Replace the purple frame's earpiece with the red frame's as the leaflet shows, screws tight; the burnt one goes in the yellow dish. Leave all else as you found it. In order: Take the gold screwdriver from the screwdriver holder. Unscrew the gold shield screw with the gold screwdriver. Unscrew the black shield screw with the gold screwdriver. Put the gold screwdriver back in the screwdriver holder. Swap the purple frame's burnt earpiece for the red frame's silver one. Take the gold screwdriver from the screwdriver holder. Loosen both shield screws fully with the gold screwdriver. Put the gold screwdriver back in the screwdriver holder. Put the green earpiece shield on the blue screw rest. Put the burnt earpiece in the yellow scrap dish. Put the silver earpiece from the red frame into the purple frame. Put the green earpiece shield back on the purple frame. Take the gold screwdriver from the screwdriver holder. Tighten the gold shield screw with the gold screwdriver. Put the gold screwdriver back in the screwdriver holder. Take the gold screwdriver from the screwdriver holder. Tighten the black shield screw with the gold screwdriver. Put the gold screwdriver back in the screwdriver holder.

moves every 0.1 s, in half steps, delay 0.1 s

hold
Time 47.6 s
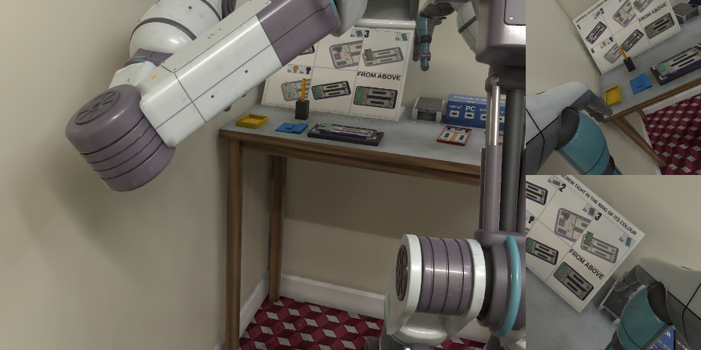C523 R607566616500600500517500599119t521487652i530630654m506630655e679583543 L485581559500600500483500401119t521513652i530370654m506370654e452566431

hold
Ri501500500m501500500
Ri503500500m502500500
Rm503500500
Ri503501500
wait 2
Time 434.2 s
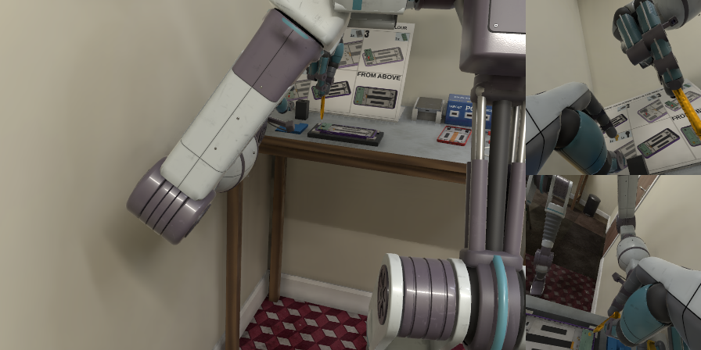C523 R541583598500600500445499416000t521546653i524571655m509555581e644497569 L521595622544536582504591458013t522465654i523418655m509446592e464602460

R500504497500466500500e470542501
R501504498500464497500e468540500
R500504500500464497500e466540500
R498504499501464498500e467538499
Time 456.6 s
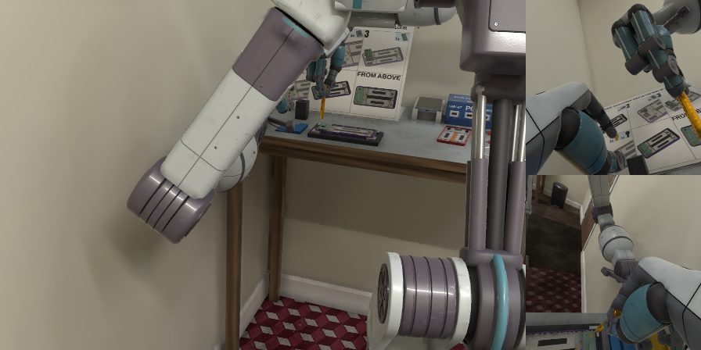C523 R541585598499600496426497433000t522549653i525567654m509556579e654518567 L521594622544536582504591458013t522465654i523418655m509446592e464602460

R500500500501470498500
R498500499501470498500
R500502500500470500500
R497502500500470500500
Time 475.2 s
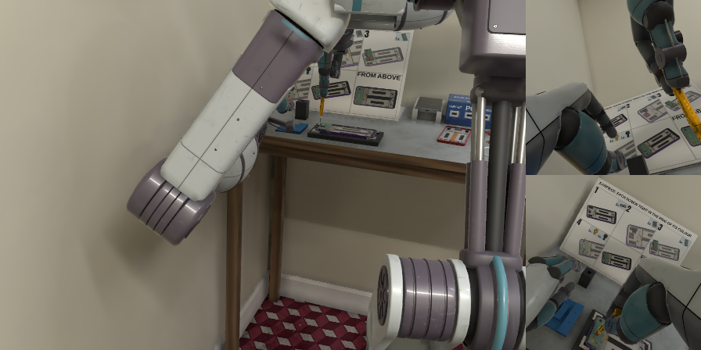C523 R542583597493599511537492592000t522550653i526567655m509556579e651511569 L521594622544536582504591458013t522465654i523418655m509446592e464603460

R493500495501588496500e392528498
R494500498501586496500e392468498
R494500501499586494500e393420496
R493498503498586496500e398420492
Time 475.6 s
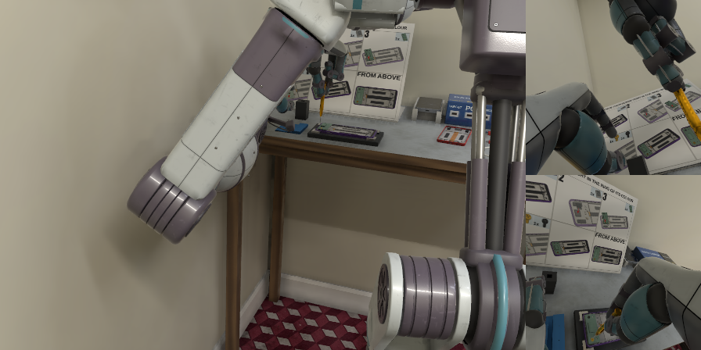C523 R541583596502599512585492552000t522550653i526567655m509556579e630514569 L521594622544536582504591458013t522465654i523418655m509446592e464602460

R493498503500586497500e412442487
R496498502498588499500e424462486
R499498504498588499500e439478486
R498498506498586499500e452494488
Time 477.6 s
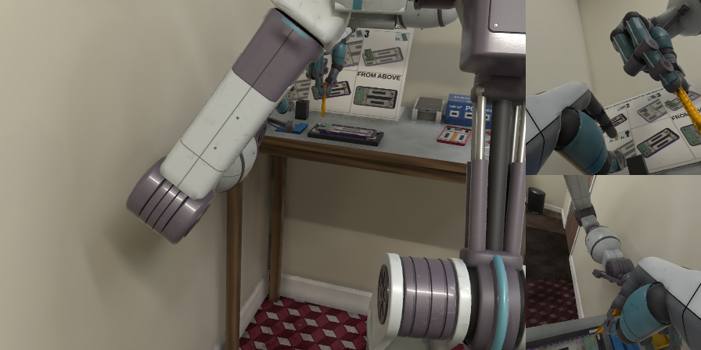C523 R541584599498599488412492453000t523549653i525566654m509556579e657519567 L521594622545536582503591458013t522465654i523418655m509446592e464602460

R503498500501558506500
R503498500500548503500
R501498498500536503500
R500498500500524503500t502517494
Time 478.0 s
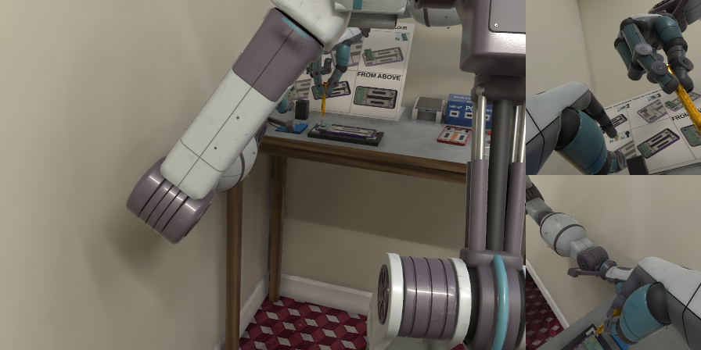C523 R542583598493599490401492491000t523549653i525566654m509556579e671513564 L521594622545536582504591458013t522465654i523418655m509446592e464602460

R500502500
R500504503502498501500
R502506501502490501500
R499504502500490500500
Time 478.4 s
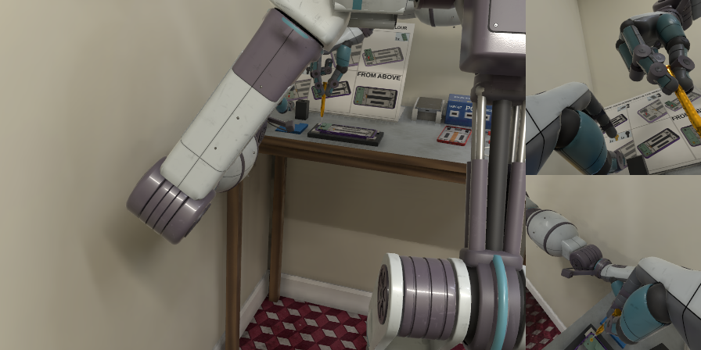C523 R542584598491599491401491496000t522549653i525567654m509556579e674510564 L521594622545536582504591458013t522465654i523418655m509446592e464602460

R499502502500490500500
R498502499500492500500
R500502500500496500500
R500500500
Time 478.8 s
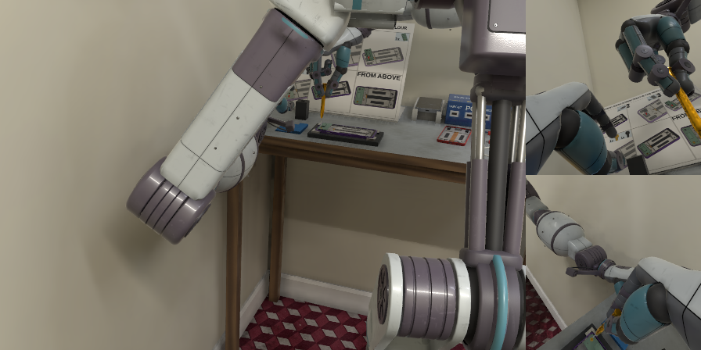C523 R542584598491599490401490489000t522549653i525567654m509556579e672513564 L521594622545536582504591458013t522465654i523418655m509446592e464602460

hold
hold
R502502501500498500500
R502504501500496500500
R500504500500494500500
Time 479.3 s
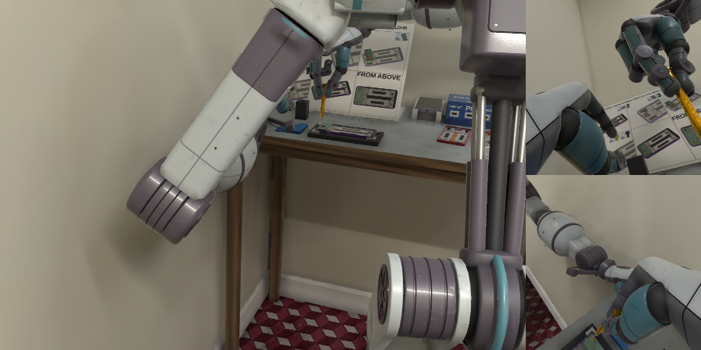C523 R542584598492599490401491489000t522549653i525567654m509556579e672513564 L521594622545536582504591458013t522465654i523418655m509446592e464602460

hold
R500504500500496500500
R500504500500496500500
R500504500500496500500
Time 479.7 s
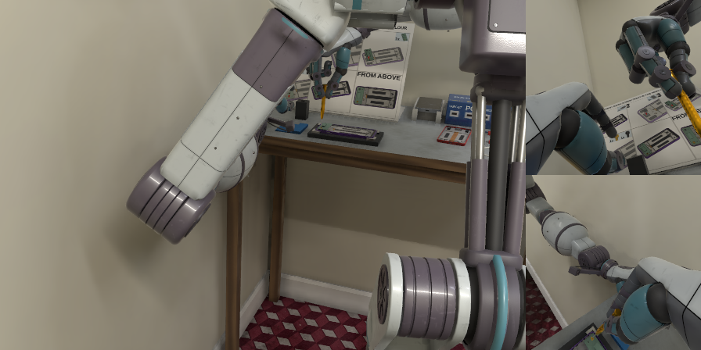C523 R542585598492599490402490485000t522549653i525567654m509556579e671515564 L521594622545536582504591458013t522465654i523418655m509446592e464602460

R500504500
hold
hold
R500504500500496500500
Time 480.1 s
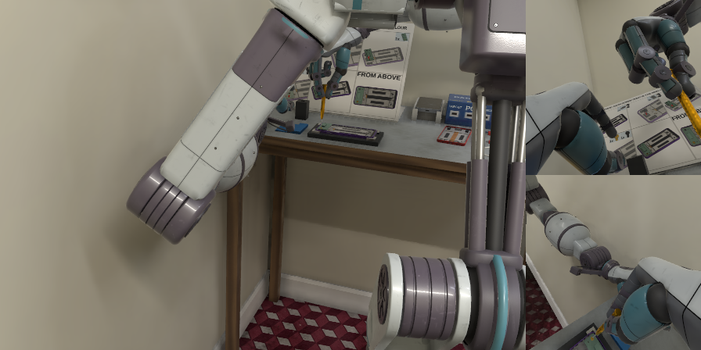C523 R542585598492599490402490483000t522550653i525567654m509556579e671515564 L521594622545536582504591458013t522465654i523418655m509446592e464602460

R500504500500490500500
R500506500498482499500
R500506500498476499500
R499506502500472500500
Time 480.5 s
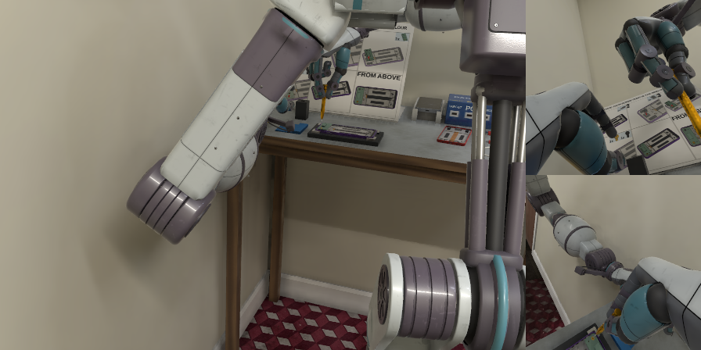C523 R542585598493599489404490474000t522550653i525567654m509556579e669517565 L521594622544536582504591458013t522465654i523418655m509446592e464602460

R499506502500470500500
R497506500498468499500
R496506499500468497500
R497506500501468498500
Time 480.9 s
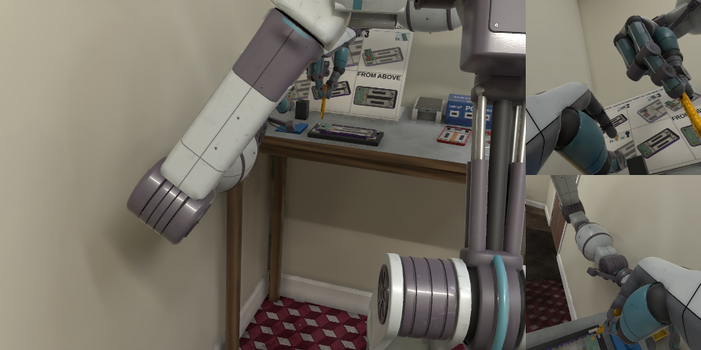C523 R542585598495599487412490453000t522550653i525567654m509556579e662520566 L521594622544536582504591458013t522465654i523418655m509446592e464602460

R499506502501468498500
R499506502500468500500
R498506499498468499500
R496506499500468497500
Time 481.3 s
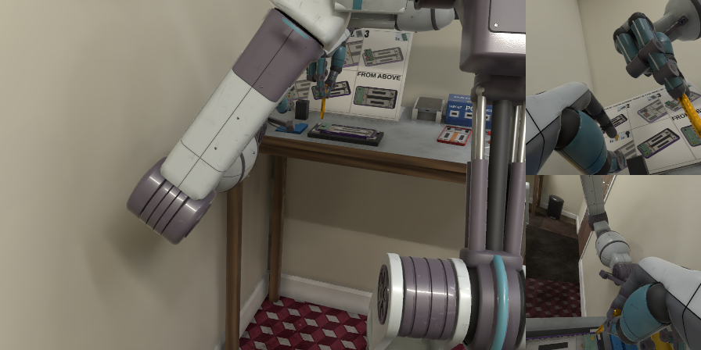C523 R541585598498599487428490432000t522550653i525567654m509556579e651522567 L521594622544536582504591458013t522465654i523418655m509446592e464602460

R497508500501468498500
R497506500501468498500
R498506499500468497500
R498508499500468497500
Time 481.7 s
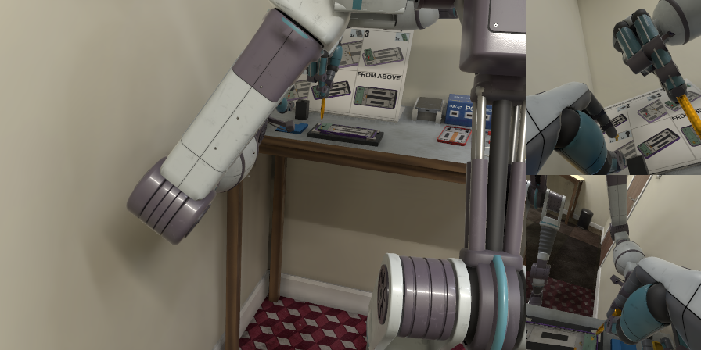C523 R541585598501599487443490418000t522550653i525567654m509556579e644521568 L521594622544536582504591458013t522465654i523418655m509446592e464602460

R498506499501468498500
R498506499501468498500
R500506500501468498500
R498506499500468497500
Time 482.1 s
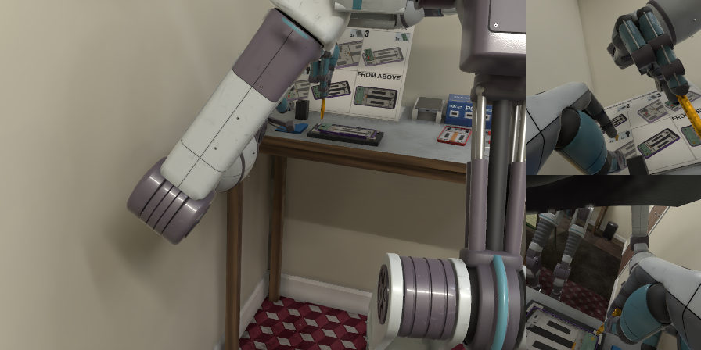C523 R541585598504599488466490406000t522550653i525567654m509556579e632520568 L521594622544536582504591458013t522465654i523418655m509446592e464602460

R498506499500468497500
R497506500501468498500
R497506500501468498500
R498508499501468498500
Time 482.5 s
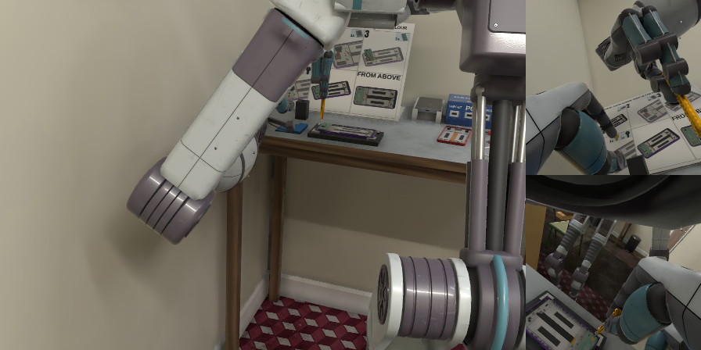C523 R541585598507599489486490401000t522550653i525567654m509556579e625519568 L521594622544536582504591458013t522465654i523418655m509446592e464602460

R500508497500468500500
R501506498501468498500
R498506499501468498500
R498506499501468498500
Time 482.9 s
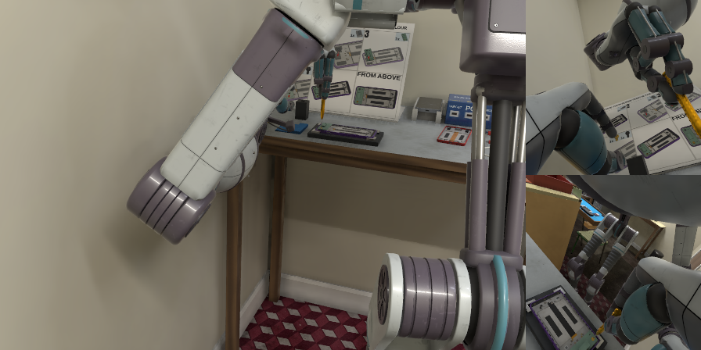C523 R541585598509599492510491401000t522550653i525567654m509556579e618518567 L521594622544536582504591458013t522465654i523418655m509446592e464602460

R497506498500468497500
R498506499500468497500
R498506499500468500500
R500506500500468500500e480476498
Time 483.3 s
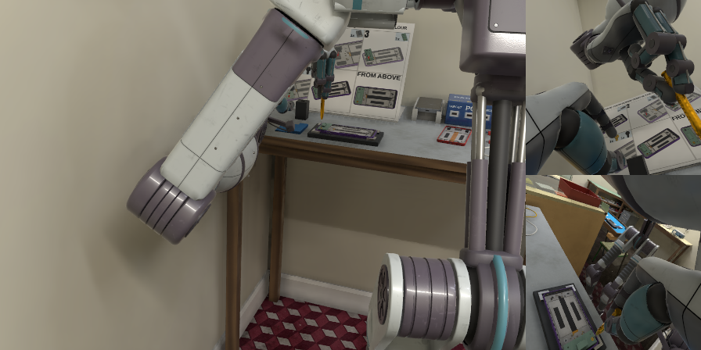C523 R540585597511599493532490406000t522550653i525567654m509556579e611516566 L521594622544536582504591458013t522465654i523418655m509446592e464602460

R501506498501468498500e478468497
R500506497501468498500e479470495
R498506499500468500500
R500506500500468500500t502516494e485478497
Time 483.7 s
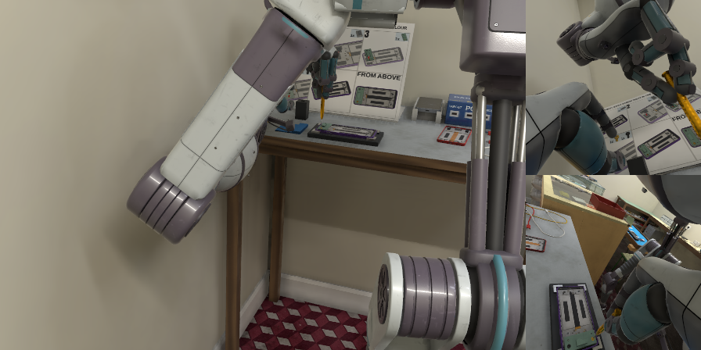C523 R540585597512599496554490416000t522550653i525567654m509556579e607511566 L521594622545536582504591458013t522465654i523418655m509446592e464602460

R500506500500468500500
R500506497500468500500
R500506497501468498500
R501506498501468498500
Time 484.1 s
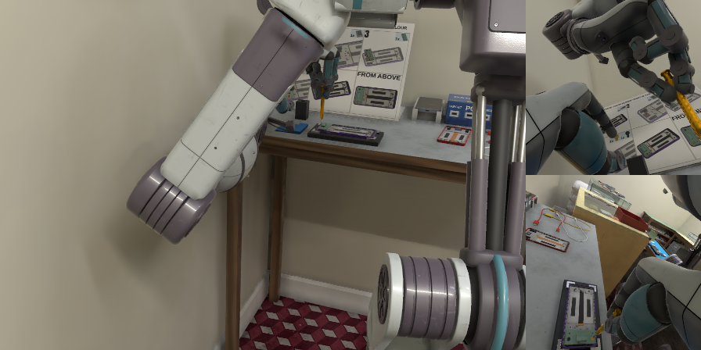C523 R540585597512599499572491431000t522550653i525567654m509556579e605507565 L521594622545536582504591458013t522465654i523418655m509446592e464602460

R501506498500468500500
R501506498500468500500
R501506498500468500500
R500506500500470500500e506494502
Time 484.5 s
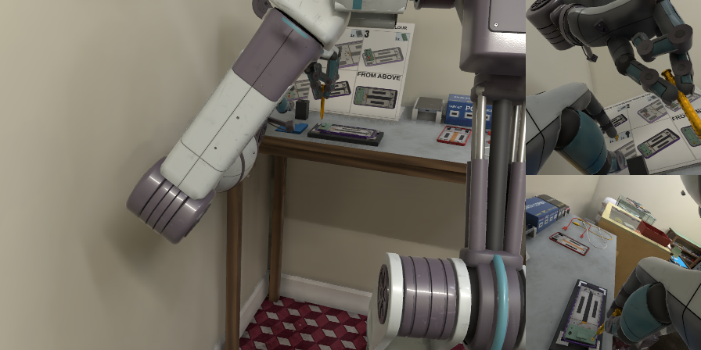C523 R540585597512599502586490450000t522550653i525567654m509556579e604503565 L521594622545536582504591458013t522465654i523418655m509446592e464602460

R500506500500474500500
R503506500500480500500e509504501
R502506501500486500500
R500506500500492500500
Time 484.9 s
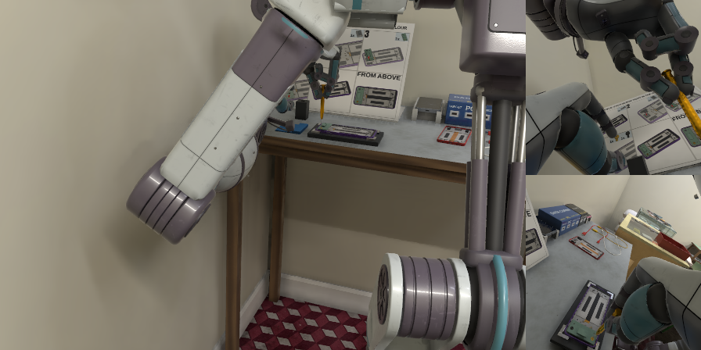C523 R541585597512599504593491465000t522550653i525567654m509556579e606502565 L521594622545536582504591458013t522465654i523418655m509446592e464602460

hold
hold
hold
R502506501500494500500
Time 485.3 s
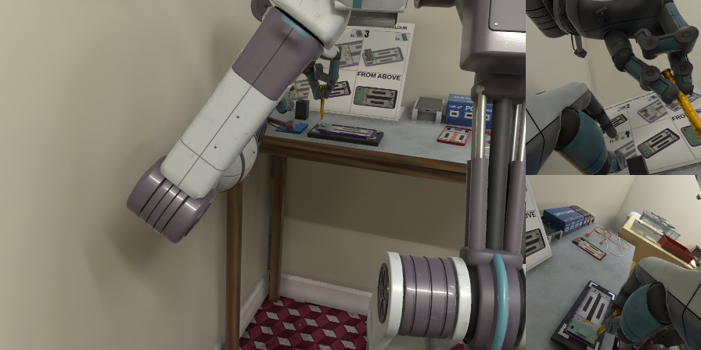C523 R540585596512599505594490468000t522550653i525567654m509556579e606502565 L521594622545536582504591458013t522465654i523418655m509446592e464602460

R502506501500488500500e508506503
R501506498500482500500
R501506498500478500500e514508505
R500506500500472500500e517508504
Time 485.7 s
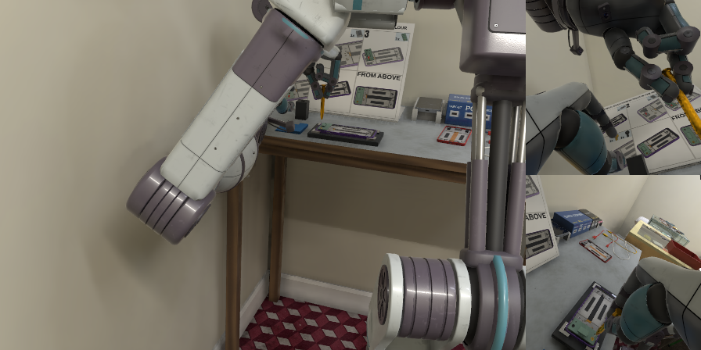C523 R541585596511599506597491477000t522550653i525567654m509556579e607502566 L521594622545536582504591458013t522465654i523418655m509446592e464602460

R503506500500470500500e519510504
R503506500500468500500e522508503
R501508498500468500500e522510503
R501506498500468500500e524512504
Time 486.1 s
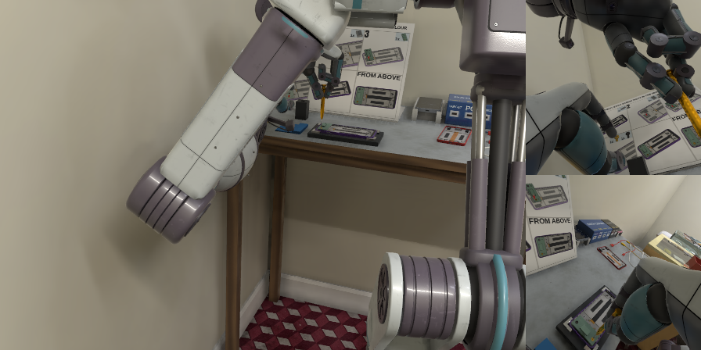C523 R541585596509599508600491500000t522550653i525567654m509556579e611503567 L521594622545536582504591458013t522465654i523418655m509446592e464602460

R500506500502468501500e525514506
R500508500502468501500e528516505
R501506498500468500500e528518505
R503506500500468500500e531518505
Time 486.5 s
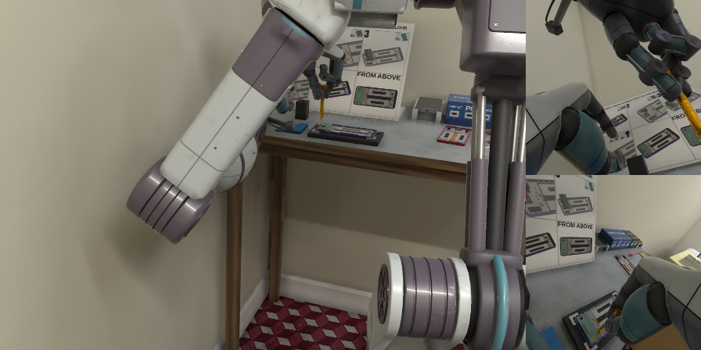C523 R541585596507599511597491523000t522550653i525567654m509556579e616505568 L521594622545536582504591458013t522465654i523418655m509446592e464602460

R503506500500468500500e531520505
R503506500500468500500e532520503
R502506501500468500500e535524502
R503508500500468500500e535526502
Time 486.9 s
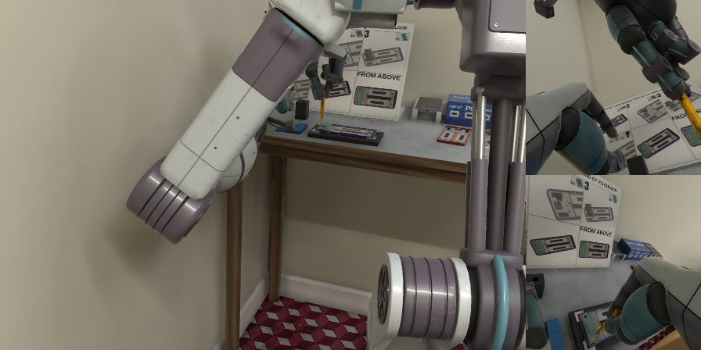C523 R541585596505599512589491545000t522550653i525567654m509556579e622509569 L521594622545536582504591458013t522465654i523418655m509446592e464602460

R503508500500468500500e538528502
R503506500499468502500e540530501
R503508502499468502500e542530500
R503508502502468501500e540528499
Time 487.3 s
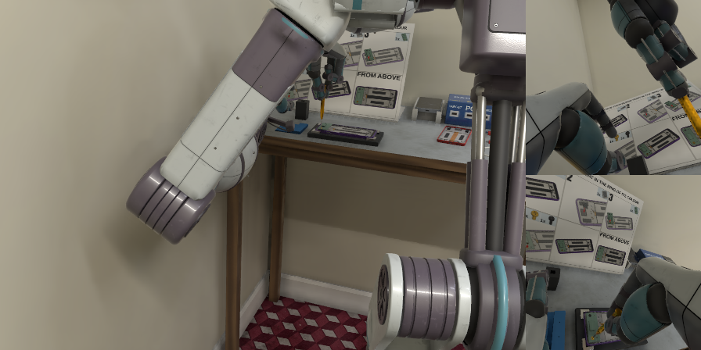C523 R541585596501599512574491567000t522550653i525567654m509556579e632515569 L521594622545536582504591458013t522465654i523418655m509446592e464602460

R503506500502468501500e538516497
R501508498500468500500e540516499
R500508500499468502500e541522497
R502508501499468502500
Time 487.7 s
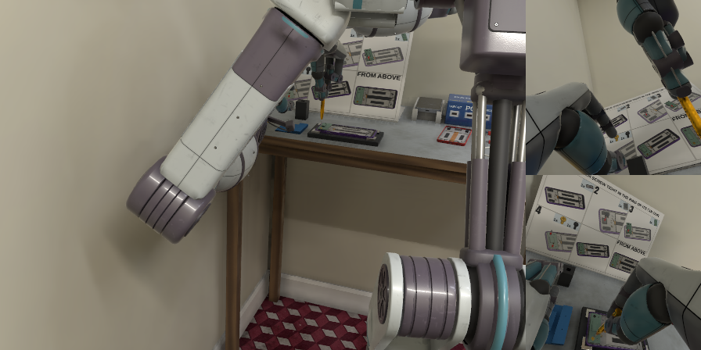C523 R541585596498599512556491582000t522550653i525567654m509556579e640519569 L521595622545536582504591458013t522465654i523418655m509446592e464602460

R503508502500468500500e536476501
R503508502500468500500
R502506501499468502500
R504506501499468502500
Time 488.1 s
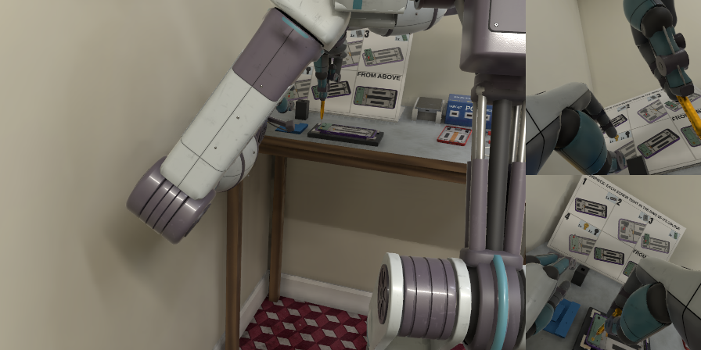C523 R542585596496599512538491592000t522550653i525567654m509556579e645515569 L521594622545536582504591458013t522465654i523418655m509446592e464602460

R504506501499468502500
R503508502499468502500
R502508501499468502500
R503508502500468500500e545508492
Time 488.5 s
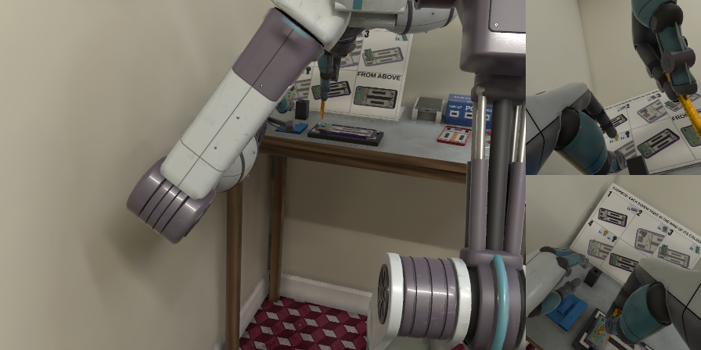C523 R542585597493599510516491598000t522550653i525567654m509556579e654511568 L521594622545536582504591458013t522465654i523418655m509446592e464602460

R502508501500468500500
R503508502499468502500
R503508502499468502500
R503508502499468502500
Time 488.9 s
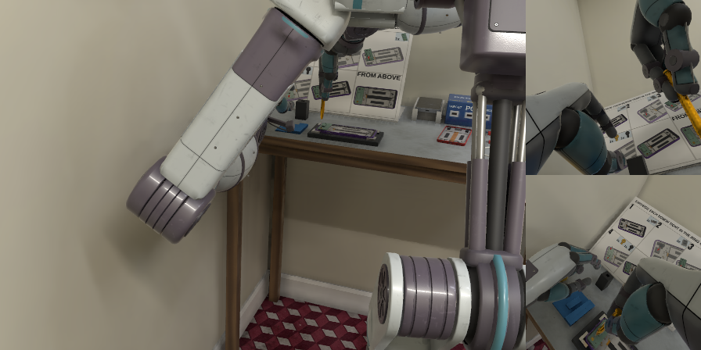C523 R542585597491599509493491599000t522550653i525567654m509556579e662511567 L521594622545536582504591458013t522465654i523418655m509446592e464602460

R502508501499468502500
R502508501499468502500
R502508501499468502500
R503506502499468502500
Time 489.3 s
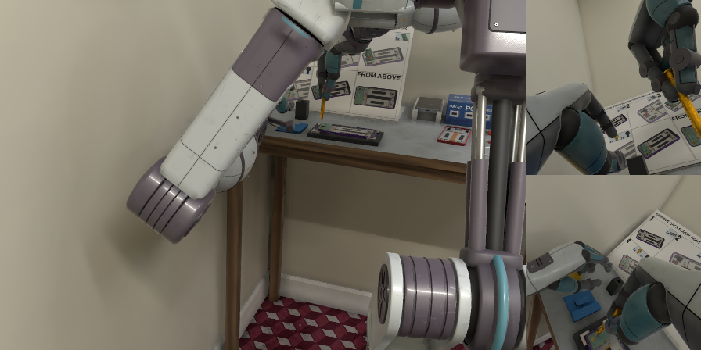C523 R542585597489599506470491595000t521550653i525567654m509556579e669508565 L521594622545536582504591458013t522465654i523418655m509446592e464602460

R503506502499468502500
R503506502499468502500
R502506501499468502500
R500506503500470500500
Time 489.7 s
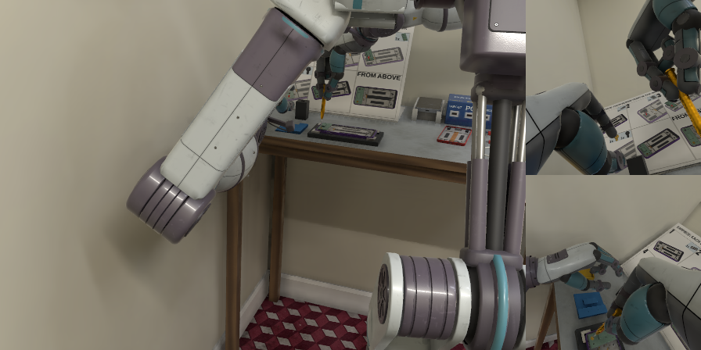C523 R543585597488599504448491585000t521550653i525567654m509556579e675506563 L521594622545536582504591458013t522465654i523418655m509446592e464602460

R500506503500474500500
R502506501497480500500
R502506501497484500500
hold
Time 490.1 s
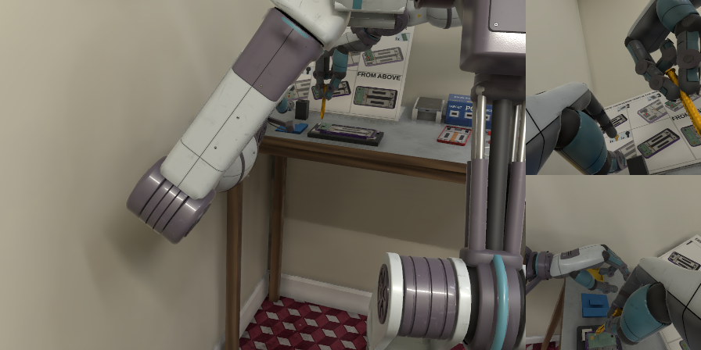C523 R543585597488599501434491575000t521550653i525567654m509556579e677502563 L521594622545536582504591458013t522465654i523418655m509446592e464602460

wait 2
R500504500
R500502500
R500500500
R500498500
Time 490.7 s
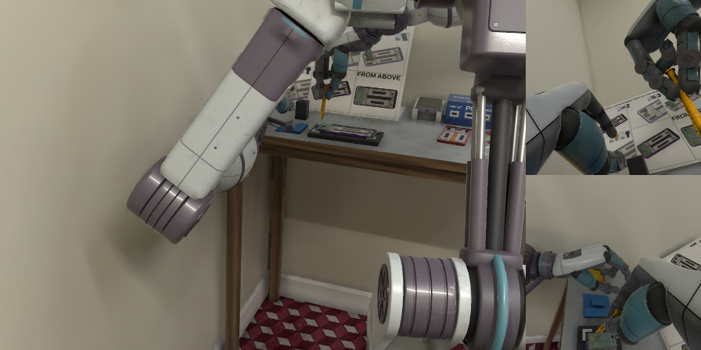C523 R543585598487599501433491573000t521550653i525567654m509556579e677501562 L521594622545536582504591458013t522465654i523418655m509446592e464602460

R500496500
hold
hold
hold
R500496500
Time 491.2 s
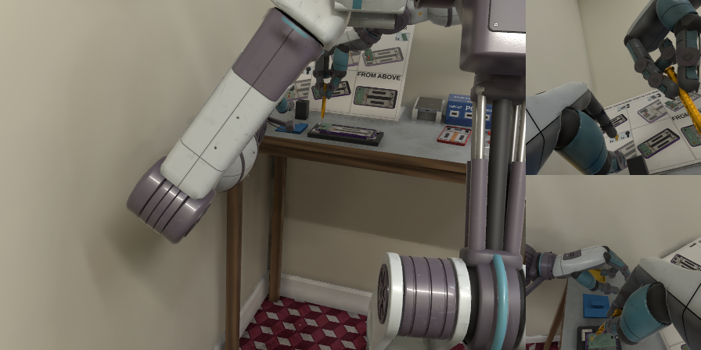C523 R543585597487599500433491573000t521550653i525567654m509556579e677500562 L521594622545536582504591458013t522465654i523418655m509446592e464602460

R500494500
R500494500500508500500
R498496499500518500500
R497498498500530500500
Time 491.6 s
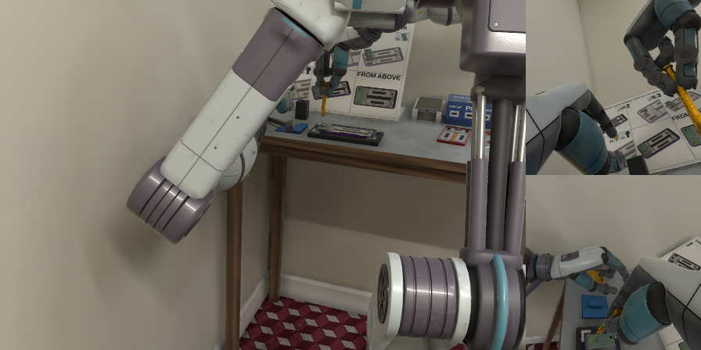C523 R543584598487599501436491576000t521550653i525567654m509556579e678500562 L521594622545536582504591458013t522465654i523418655m509446592e464602460

R497500498500540500500
R495500497500550500500t504516494
R495498497501562498500
R496500495501574498500
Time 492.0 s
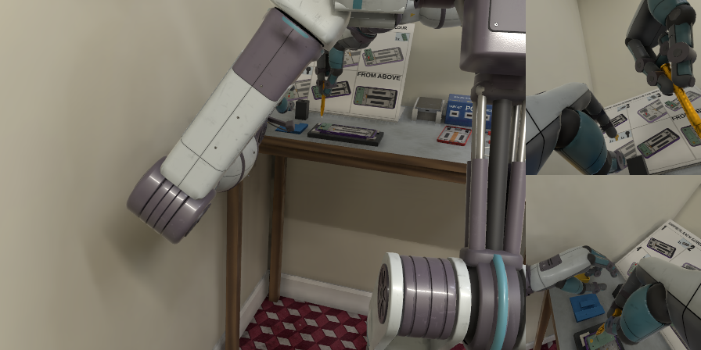C523 R542583597488599504463492593000t522549653i525567654m509556579e674506564 L521594622544536582504591458013t522465654i523418655m509446592e464602460

R496500495501582498500e407520521
R495502497501586496500
R494500498501586496500
R492502497501586496500
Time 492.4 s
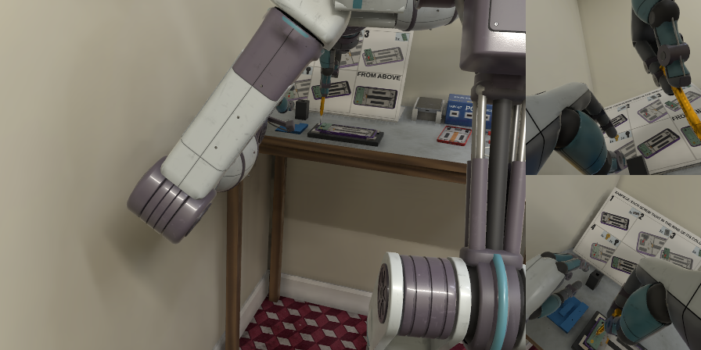C523 R542583597492599510523492597000t522549653i525567654m509556579e657511568 L521594622544536582504591458013t522465654i523418655m509446592e464602460

R494502498501586496500
R494502498499586494500e392518500
R494502498499586494500e391456502
R494500498501586496500e391414499
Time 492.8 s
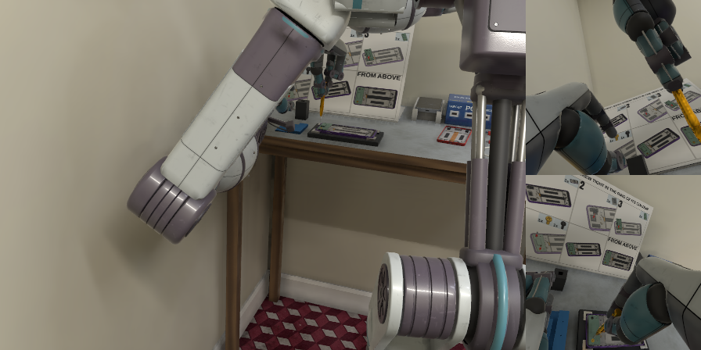C523 R541584597500599512576493565000t522549653i525567654m509556579e636518569 L521594622544536582504591458013t522465654i523418655m509446592e464602460

R494496501501588496500e400416493
R496496502500588497500e412440487
R498498503498586499500e425462485
R498496506498586499500e439474486
